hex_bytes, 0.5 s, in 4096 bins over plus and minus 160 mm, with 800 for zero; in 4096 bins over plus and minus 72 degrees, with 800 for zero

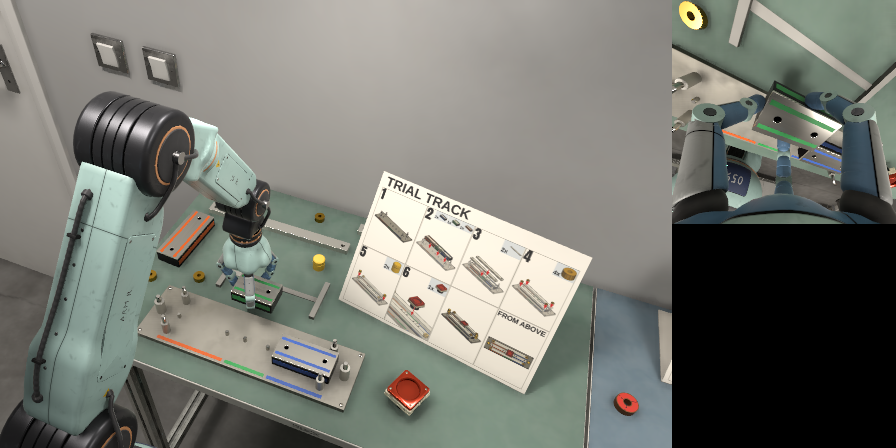R -121 932 723, -1 100 0, 94 1 -35, 55, tips 0 -32 145, 31 17 146, -34 19 146. Base. Camera 1011, 4 71 70, 100 -6 0

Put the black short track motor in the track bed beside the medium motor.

5A98FD8388067F97F2B6C8008008007F380A80080F80D800800800800
